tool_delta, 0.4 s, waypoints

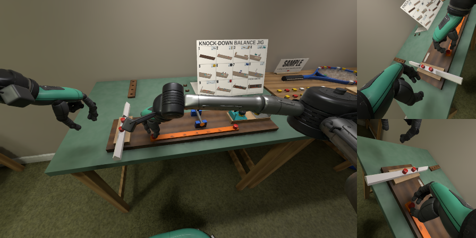R -84 366 304, 1 100 1, -63 0 77, 16, tips 15 31 124, 24 63 125, 6 62 125, -10 40 66, -21 39 59. L -280 285 276, 0 100 0, -43 0 -90, 31, tips 15 -24 124, 24 -70 126, 6 -70 125, -10 -40 66, -21 -39 59. Base. Head -10 36. Camera 432, 2 70 72, 100 -3 0

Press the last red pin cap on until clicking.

R499500499500500500489t500504500i500494500m500493500r500500500l500500500 L500500500500500500501t499501500i500500500m500500500r500500499l500500500 E500500
